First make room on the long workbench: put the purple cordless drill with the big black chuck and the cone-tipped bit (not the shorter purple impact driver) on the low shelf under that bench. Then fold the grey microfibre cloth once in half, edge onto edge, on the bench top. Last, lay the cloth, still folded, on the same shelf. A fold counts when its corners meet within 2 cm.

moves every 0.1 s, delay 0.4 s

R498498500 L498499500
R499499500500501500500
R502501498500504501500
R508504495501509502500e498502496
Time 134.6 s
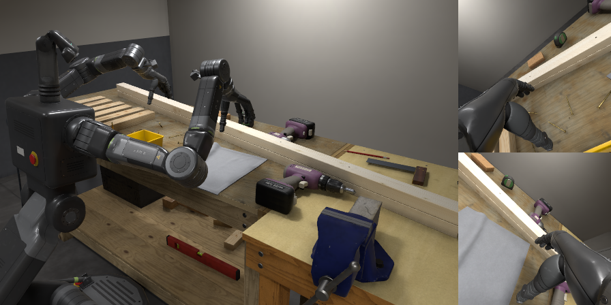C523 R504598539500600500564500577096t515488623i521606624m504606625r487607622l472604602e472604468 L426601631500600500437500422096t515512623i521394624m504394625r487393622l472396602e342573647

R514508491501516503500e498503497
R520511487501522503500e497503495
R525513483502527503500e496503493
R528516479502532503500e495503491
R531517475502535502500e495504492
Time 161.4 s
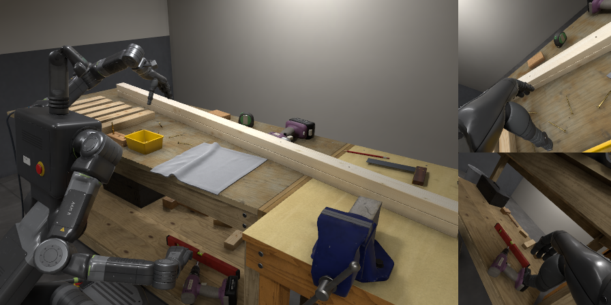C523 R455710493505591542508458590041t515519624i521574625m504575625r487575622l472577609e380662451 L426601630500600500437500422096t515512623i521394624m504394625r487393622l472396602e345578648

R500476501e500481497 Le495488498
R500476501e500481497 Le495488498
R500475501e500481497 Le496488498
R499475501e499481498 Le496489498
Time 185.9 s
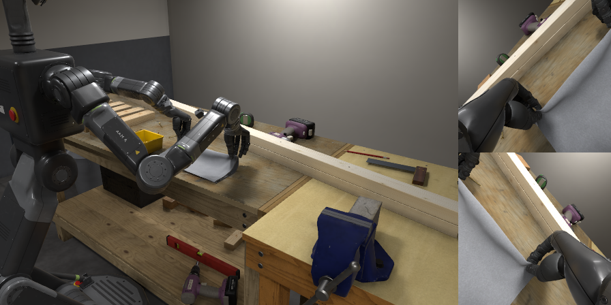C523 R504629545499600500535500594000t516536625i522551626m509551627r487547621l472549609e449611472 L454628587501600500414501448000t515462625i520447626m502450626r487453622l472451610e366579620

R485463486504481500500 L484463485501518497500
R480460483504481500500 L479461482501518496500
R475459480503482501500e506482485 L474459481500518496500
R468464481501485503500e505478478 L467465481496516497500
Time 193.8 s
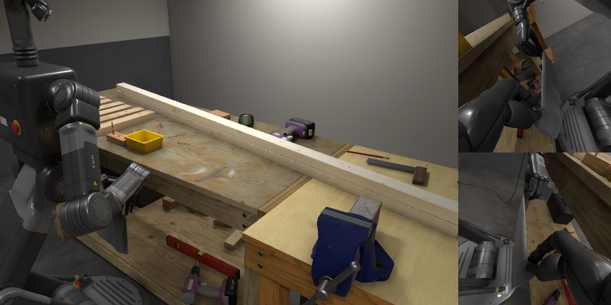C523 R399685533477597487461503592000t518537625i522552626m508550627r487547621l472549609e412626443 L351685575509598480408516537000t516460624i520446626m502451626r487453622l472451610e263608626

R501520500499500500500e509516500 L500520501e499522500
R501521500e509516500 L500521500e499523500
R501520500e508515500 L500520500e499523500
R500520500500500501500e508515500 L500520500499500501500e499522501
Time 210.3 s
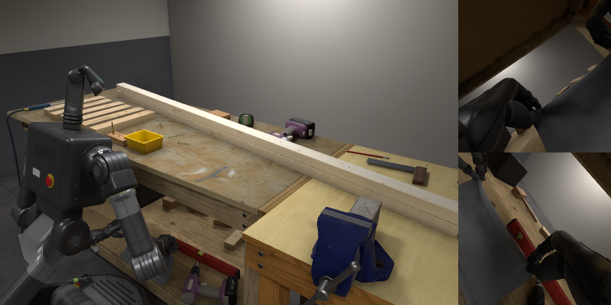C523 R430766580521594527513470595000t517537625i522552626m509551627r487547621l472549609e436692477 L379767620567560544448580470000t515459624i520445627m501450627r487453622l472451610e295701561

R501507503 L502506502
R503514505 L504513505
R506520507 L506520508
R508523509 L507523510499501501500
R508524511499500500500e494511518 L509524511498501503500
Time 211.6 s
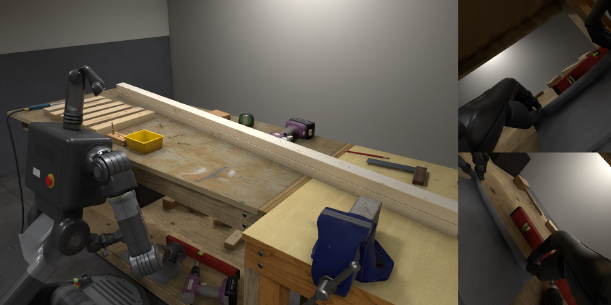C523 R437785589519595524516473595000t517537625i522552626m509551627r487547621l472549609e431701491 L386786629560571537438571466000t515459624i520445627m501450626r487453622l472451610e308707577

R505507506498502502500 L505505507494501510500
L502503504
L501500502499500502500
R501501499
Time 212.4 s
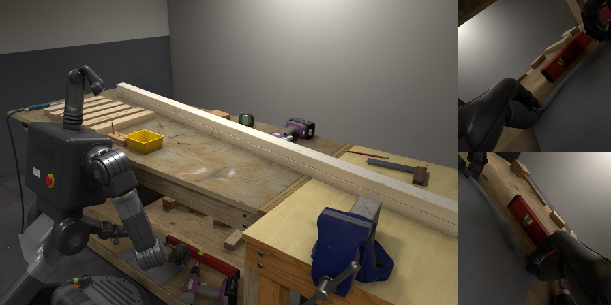C523 R441791594514597518523479595000t517537625i522552626m509551627r487547621l472549609e433702500 L391791635540589522421545458000t515459624i520446626m501450626r487453622l472451610e306707584

R494483491502498498500 L493484491507499488500
R492479489502497498500 L491481489509498486500
R490477488502497497500 L489479488509498486500
R490476488502498497500 L489478487508498487500e499497478
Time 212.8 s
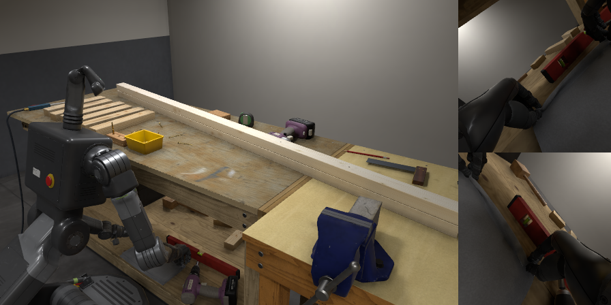C523 R441790594515597519522478595000t517537625i522552626m509551627r487547621l472549609e433702498 L390791634543587523423549459000t515459624i520446626m501450626r487453622l472451610e305707581

R490475488502498498500e507490480 L489477487508497488500e497496477
R490475488502498498500e508490481 L489478485507497489500e495495479
R489476487502498498500e506490481 L488478486506497490500
R490476487502498498500 L489477486506498491500
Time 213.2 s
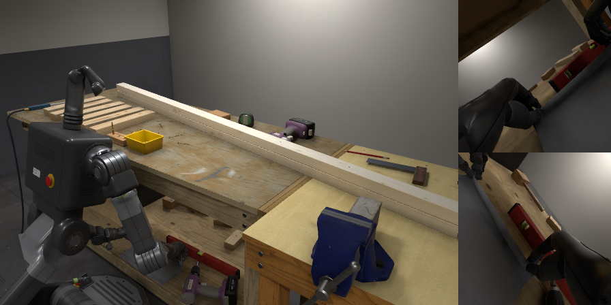C523 R438783590517596521518475595000t517537625i522552626m509551627r487547621l472549609e435699491 L387784630556576532434565463000t515459624i520445627m501450626r487453622l472451610e304706575

R491479489501498498500 L490480488505498492500
R493484492 L492485491504498494500
R496491496 L496492495502499496500
hold
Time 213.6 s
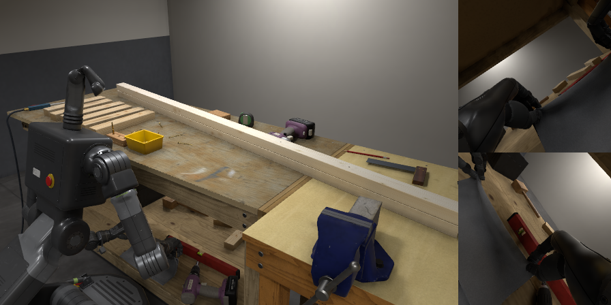C523 R434771584520595525515472595000t517537625i522552626m509551627r487547621l472549609e438694481 L382772624567561543448579468000t515459624i520445627m501450626r487453622l472451610e301703564

hold
hold
R500499500501500500500
hold
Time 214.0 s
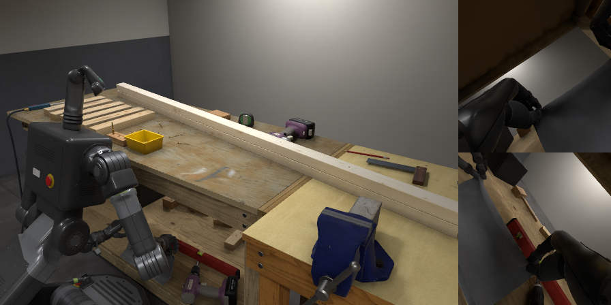C523 R431765581521594526513471595000t517537625i522552626m509551627r487547621l472549609e438692478 L380767621570554547454584471000t515459624i520445627m501450627r487453622l472451610e300702561

R499502500 L500503501
R500510501 L500510501
R500518501 L500517501
R501524502 L501524502500500501500
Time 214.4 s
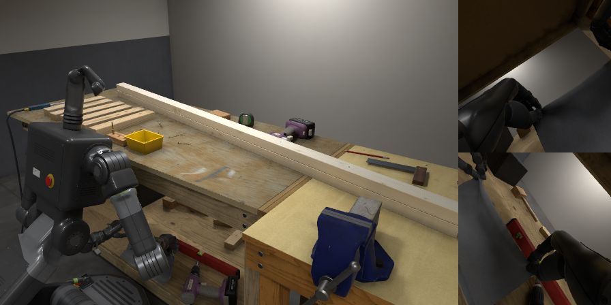C523 R431765581521594527513470595000t517537625i522552626m509551627r487547621l472549609e438692478 L380767621570554547454584471000t515459624i520445627m501450627r487453622l472451610e300702561

R503528503499500500500 L503527504498501503500
R506528507499501501500e490511516 L507526508496502505500
R508525511499502502500 L509524512495502507500
R510522513498502502500 L510521513494502510500
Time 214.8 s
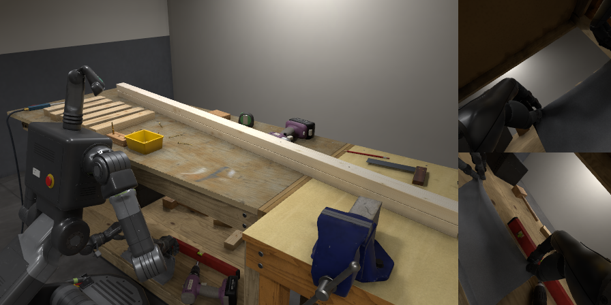C523 R431771581521594527513470595000t517537625i522552626m509551627r487547621l472549609e434695479 L380772621570554547454584471000t515459624i520445627m501450627r487453622l472451610e304704566

R510518513498502502500 L510517513492503513500
R509514511498503503500 L510512512490503514500
R508511510497503503500 L509508511490502515500
R508509510497503503500 L509507510490502516500
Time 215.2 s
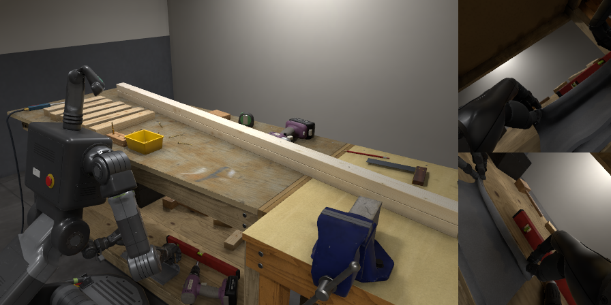C523 R434782585520595525515472595000t517537625i522552626m509551627r487547621l472549609e430699487 L383783625566562542447579468000t515459624i520445627m501450627r487453622l472451610e310707574

R508509509497503503500 L508505510491502515500
R506507507498503503500 L506504509492501512500
R505505505498502502500 L504504506494501509500
R503503502 L502503503497501505500
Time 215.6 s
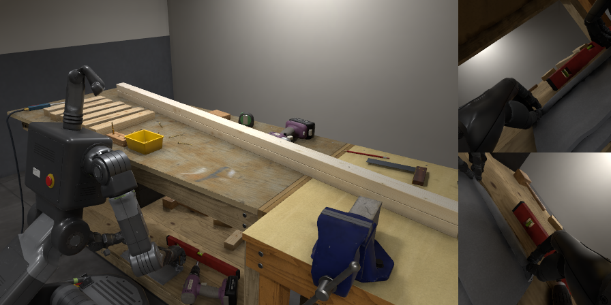C523 R438789589516596521520476595000t517537625i522552626m509551627r487547621l472549609e431701495 L386789629553579530431561461000t515459624i520445627m501450626r487453622l472451610e307706576

L500502501499500502500
hold
hold
R502502500500501500500 L502501503498500504500
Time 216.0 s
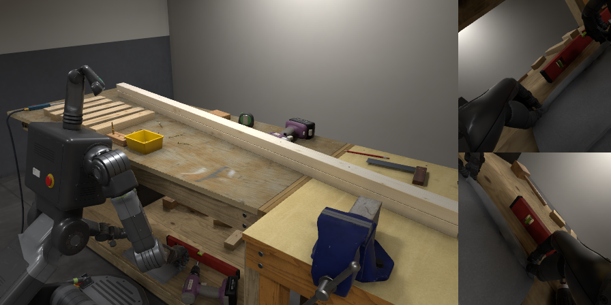C523 R440791592513598518524480595000t517537625i522552626m509551627r487547621l472549609e434701499 L389791631540589521422545457000t515459624i520445627m502451626r487453622l472451610e304706581

R502501501499502501500 L504500506495500508500
R503500503498502501500 L507498509493500511500
R504500504497502502500 L509498510492499513500
R505501504497503502500 L509499510491499515500
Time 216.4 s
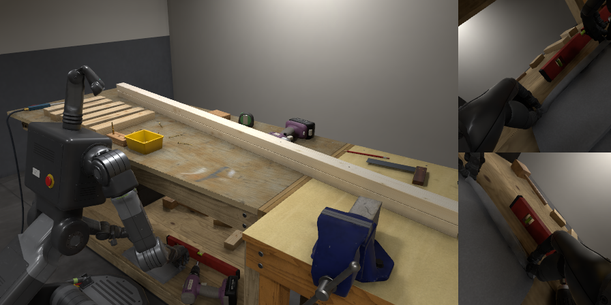C523 R440791592513598517524480595000t517537625i522552626m509551627r487547621l472549609e434701499 L389791631539590520421544457000t515459624i520445627m502451626r487453622l472451610e303706582

R505502504497503503500 L508501509491499515500
R504503503498503502500 L506503508493499514500
R503503502498502501500 L505503506494499511500
R502503500499501501500 L502502504
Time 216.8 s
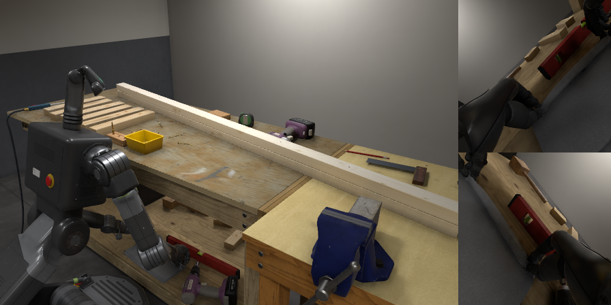C523 R440791593511598514527484595000t516537625i522552626m509551627r487547621l472549609e437700501 L391791634523597511416526453000t515459624i520446626m502451626r487453622l472451610e301705597

L500502502499500502500
hold
hold
R501498499 L500497501
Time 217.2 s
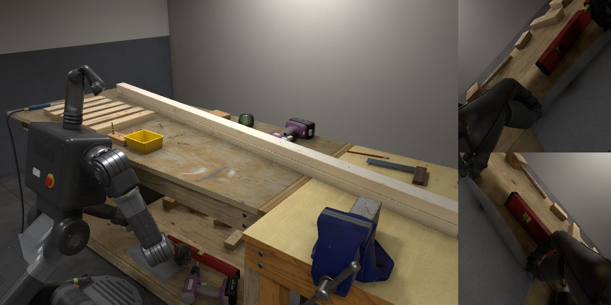C523 R442791595508599511531487594000t516537625i522552626m509551627r487547621l472549609e439700504 L393791637506600502414506450000t515459624i520446626m502451626r487453622l472451610e305702609

R501492498500500499500 L500492502501500499500
R500489498 L500488502501500498500
R499487498 L501486502501500497500
R499486499501499499500 L501486502501500497500
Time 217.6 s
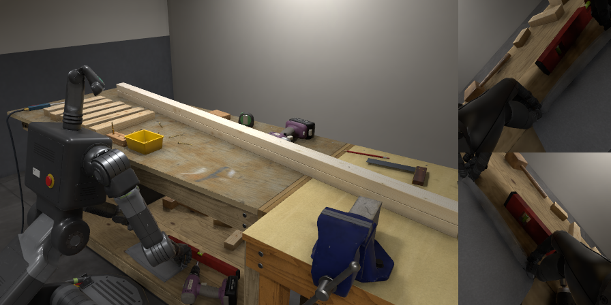C523 R442791595508599511531488594000t516537625i522552626m509551627r487547621l472549609e439700504 L393791637505600502414505450000t515459624i520446626m502451626r487453622l472451610e305702609

R499487499 L501488501501500498500
R499492499 L501492500
L500496500
R500499500
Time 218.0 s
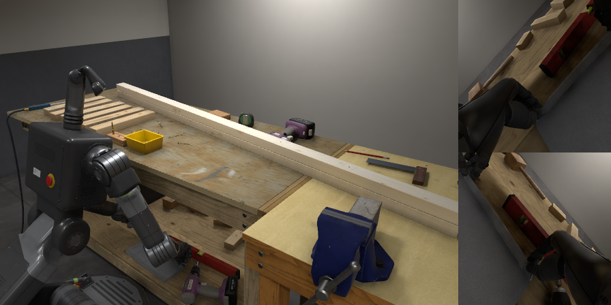C523 R442787594508599511531487594000t516537625i522552626m509551627r487547621l472549609e442698501 L394786638508600503414508450000t515459624i520446626m502451626r487453622l472451610e302702609

hold
hold
hold
R500499499
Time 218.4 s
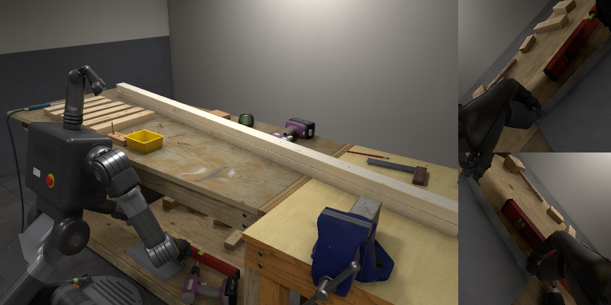C523 R442784594509599511530486594000t516537625i522552626m509551627r487547621l472549609e442698500 L394784638509600504414510450000t515459624i520446626m502451626r487453622l472451610e301701609

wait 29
R501500501500502501500 L501501501499500501500
R502503502499504501500 L503503503497499504500
R502505504499505501500e498502508 L505505506494498506500e514496519
R503506504499506502500 L505506507493497507500e518495521
R503507504499507502500 L505507507493497508500e520496518
R503508504499506502500 L505507506493497508500
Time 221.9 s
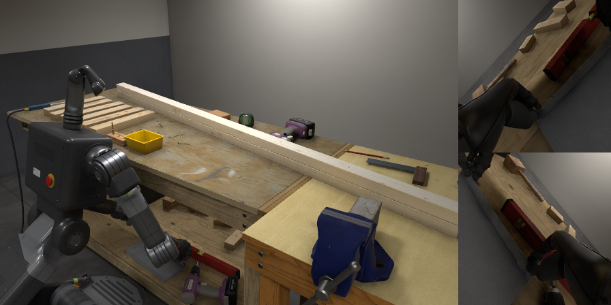C523 R442784594508599511532487594000t516537625i522552626m509551627r487547621l472549609e442698501 L394785639508600503414508450000t515459624i520446626m502451626r487453622l472451610e303701611

R503508504499506501500 L505508506493498507500
R503508504499506501500 L505508505494498507500
R501507502499505501500 L503507504495498506500
R502505502500504501500 L503505503496498504500
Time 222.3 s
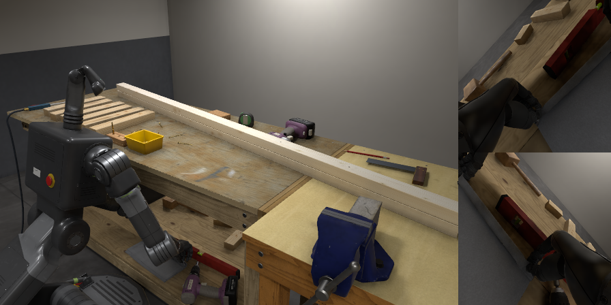C523 R443788596507599509541489591000t516537625i522552626m509551627r487547621l472549609e440700504 L396788641497600493416494446000t515459624i520446626m502451626r487453622l472451610e311700618

R501502501 L501503502498499502500
hold
hold
hold
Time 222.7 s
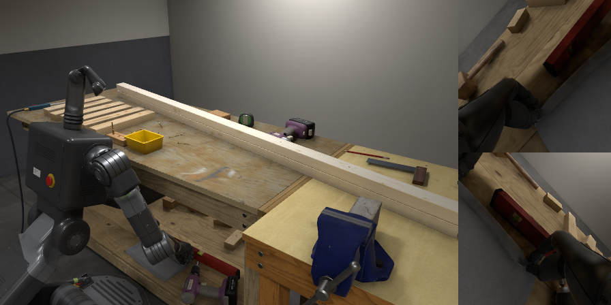C523 R444791597505600507548491588000t516537625i522552626m509551627r487547621l472549609e437701508 L398791643488598484419482445000t515459624i520446626m502451626r487453622l472451610e318699621

Rt503533485i498483493m496489494r500502501l500501500 Lt503472487i499519492m503509495r500499500l500498500
Rt501517493i499495497m496500498r500508501l499508501 Lt501487494i500507496m502500497r500492501l499494500
Rt500498498i500504498m497510498r499515501l499514500 Lt500505499i500491500m501489499r500486500l499484500
Rt501492499i502513500m500512499r500516500l500516500 Lt499512500i500490499m501486499r500485500l500486500
R500500499t501491499i501515500m500513499 Lt499515501i500490499m502486500r501490500l501490500
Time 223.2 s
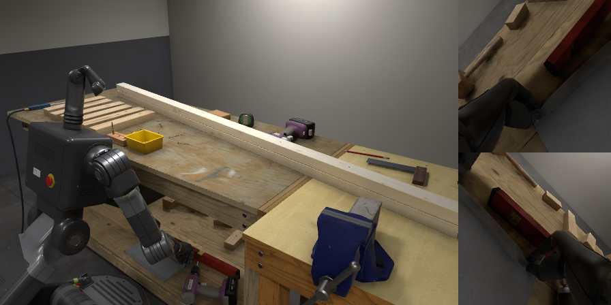C523 R444792598505600507549491587000t516537625i522552626m508551627r487547621l472549609e437701508 L398792643487598483419480445000t515459624i520446626m502451626r487453622l472451610e319699621

Rt500490500i501514499r501506499l501506500 Li500494499r501494500l501494500
Rt500492500i500504499m500503500 Lt500504501i500498500m501497500r500497500
Rr500501500
R499497500t500495501i500499501r500501500l500501500 L500496500r500498500l500498500
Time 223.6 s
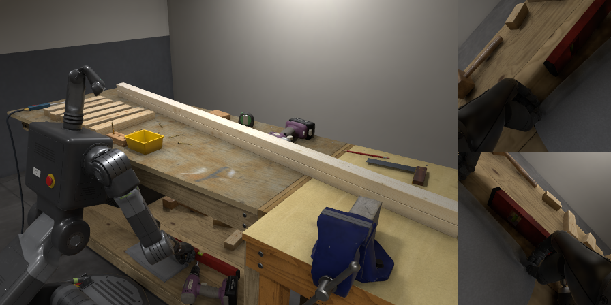C523 R444792598505600507549491587011t515534624i521559625m504561625r487562622l472564610e437701508 L398792643487598483419480445012t515466623i521438626m503439625r487439622l472437610e319699621

R500492500i500499501 L500491500r500499500
R500487499t500496501i500501500m500502500r500502500l500502500 L499486500t500501500i500499500m499499500r500498500l500498500
R499482499t500499500 L499482500
R498478498499498500500t500501500i500502500m500503500r500503500l500503500 L497478498501501499500t500502500i500497500m500498500r500498500l500497500
